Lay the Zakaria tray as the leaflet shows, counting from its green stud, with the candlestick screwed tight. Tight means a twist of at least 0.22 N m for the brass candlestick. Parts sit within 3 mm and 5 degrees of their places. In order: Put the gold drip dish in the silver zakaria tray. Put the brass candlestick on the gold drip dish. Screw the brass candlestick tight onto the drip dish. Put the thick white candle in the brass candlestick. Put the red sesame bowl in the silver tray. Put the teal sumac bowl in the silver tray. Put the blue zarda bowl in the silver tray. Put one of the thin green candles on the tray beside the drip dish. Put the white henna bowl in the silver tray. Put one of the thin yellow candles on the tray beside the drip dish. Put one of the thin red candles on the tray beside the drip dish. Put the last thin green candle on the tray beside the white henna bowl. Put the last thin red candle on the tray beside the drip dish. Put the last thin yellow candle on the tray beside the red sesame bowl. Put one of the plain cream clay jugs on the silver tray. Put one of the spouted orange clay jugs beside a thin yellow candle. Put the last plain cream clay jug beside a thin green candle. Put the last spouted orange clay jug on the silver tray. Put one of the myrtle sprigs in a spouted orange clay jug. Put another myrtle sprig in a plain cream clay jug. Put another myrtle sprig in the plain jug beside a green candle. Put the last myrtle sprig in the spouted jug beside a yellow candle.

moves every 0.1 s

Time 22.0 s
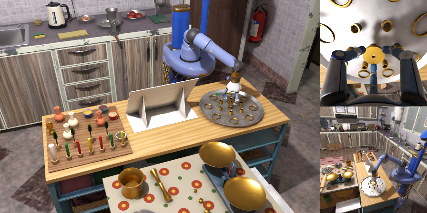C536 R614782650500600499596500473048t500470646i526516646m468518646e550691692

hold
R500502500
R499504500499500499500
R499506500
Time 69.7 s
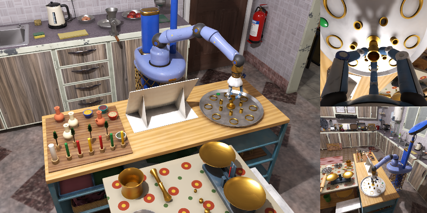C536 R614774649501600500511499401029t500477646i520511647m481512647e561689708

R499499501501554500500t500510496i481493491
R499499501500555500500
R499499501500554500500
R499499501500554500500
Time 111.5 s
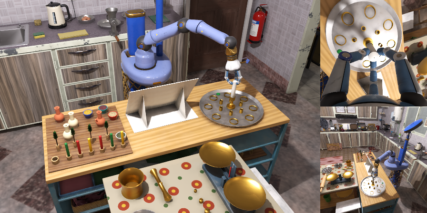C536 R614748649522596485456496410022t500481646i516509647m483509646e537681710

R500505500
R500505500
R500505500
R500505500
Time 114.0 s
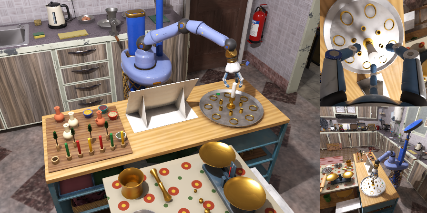C536 R614751649522596485456496411069t500457647i536521647m462521647e538682710

hold
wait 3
R499499500
R499498500
R500496500
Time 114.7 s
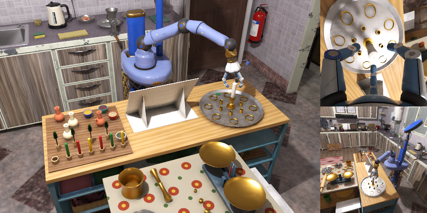C536 R614751649522596485456496411071t500456647i538522647m462522647e537682710

R500491500
R497485501500499500500
R490477502500498500500
R480474504500496501500
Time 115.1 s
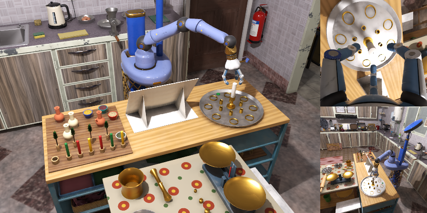C536 R612745649523596485457496410071t500456647i538522647m462522647e535679711

R465479507499492503500
R452486510499489504500
R447492511499487504500
R446496510499487504500
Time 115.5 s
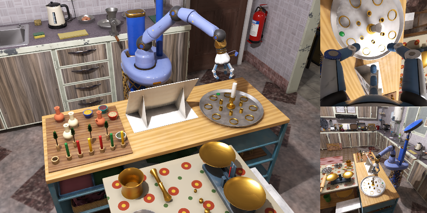C536 R594738653521597487471493405072t500456647i538522647m462522647e523662718

R446499510499487504500
R446500511499487505500
R446501511499487505500
R446502509499487505500
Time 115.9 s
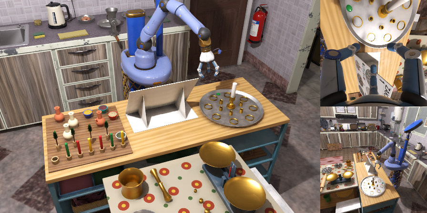C536 R571738658519597488490490401072t500456647i538522647m462522647e507650723

R445503508499486504500
R446503508500486504500
R446503506500487505500
R445504504499487505500
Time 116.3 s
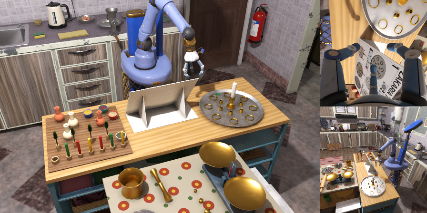C536 R548739661516598490511488401072t500456647i538522647m462522647e491644727

R446504501499487504500
R446505498500487504500
R446505496500487504500
R446505494500487504500
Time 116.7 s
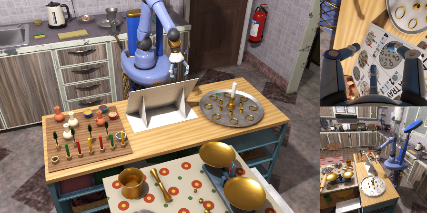C536 R524741661514599491531488406072t500456647i538522647m462522647e480641730

R446505491500487504500
R447506489500486504500
R447507486500486503500
R447507484500487503500
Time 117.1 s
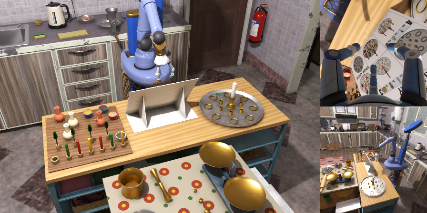C536 R501743657511599494550489414072t500456647i538522647m462522647e476641730

R448507481500487504500
R451507480500487504500
R451507477499487503500e512506476
R451507475499487503500
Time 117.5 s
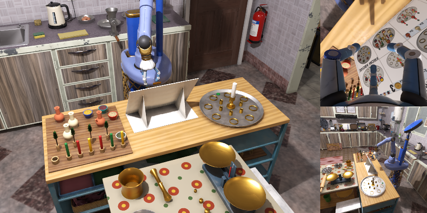C536 R479747649509600496567491426072t500456647i538522647m462522647e479643722

R452508475500486504500
R453509474500487504500
R454510473500487503500
R454512473500487503500
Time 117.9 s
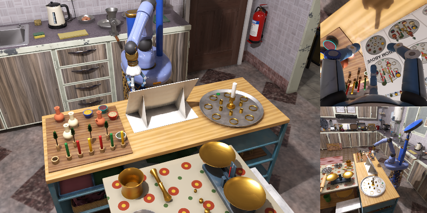C536 R459750638505600498581495441072t500456647i538522647m462522647e481648706

R454515473500487503500
R455518474499487503500
R457522474499486502500
R459527476500486502500
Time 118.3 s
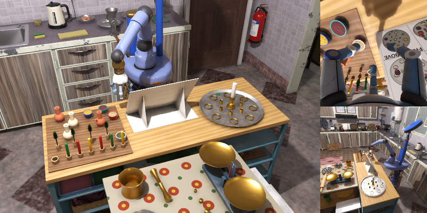C536 R439758627503600500591498459072t500456647i538522647m462522647e474657690

R464534479500487502500
R472538483500490502500e486528471
R482537489499495502500
R491532493
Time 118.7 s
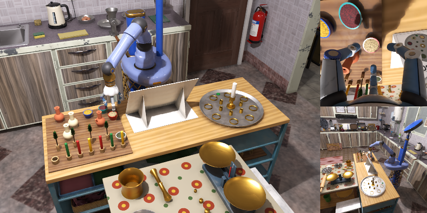C536 R427774620501600501596500473072t500456647i538522647m462522647e467669677

R496521497
R499512499
R501506500
hold
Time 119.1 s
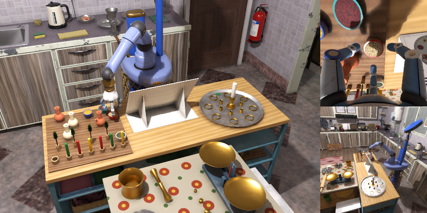C536 R426780620500600500596500473072t500456647i538522647m462522647e466672675

hold
R500511500
R500522500
R500521500
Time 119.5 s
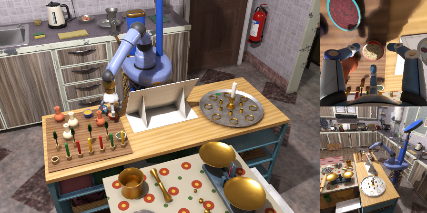C536 R426785620500600500596500472072t500456647i538522647m462522647e465674673

R500512500
R500505501
hold
hold
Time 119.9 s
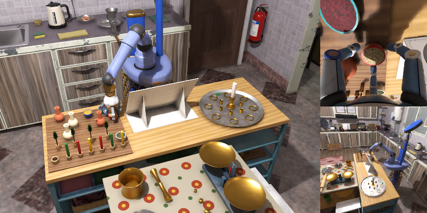C536 R426788620500600500596500472072t500456647i538522647m462522647e465676672

R500500500500499500500
hold
hold
Rt500503500i498498500m503499500
Rt500505500i496497500m504498500
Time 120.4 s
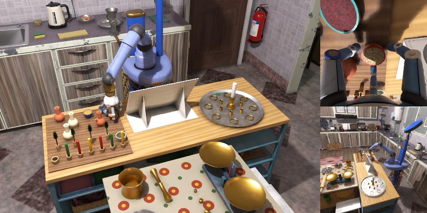C536 R426788620500600500596500473069t500458647i537521647m463521647e465676672

Rt500505500i496497500m504498500
Rt500505500i495498500m504498500
Rt500505500i495498500m504498500
Rt500505500i495498500m504498500
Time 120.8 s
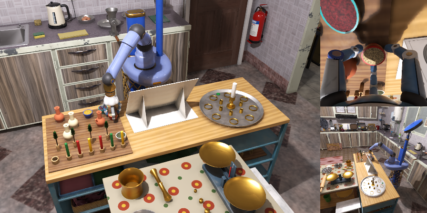C536 R426788620500600500596500473058t500464647i532519647m467519647e465676672

Rt500505500i495497500m504497500
Rt500505500i495497500m504497500
Rt500502500i499499500m501499500
Rt500506498i494496498m507496498
Rt500510497i488493496m512493496
Rt500512496i485491494m515492495
R500499500
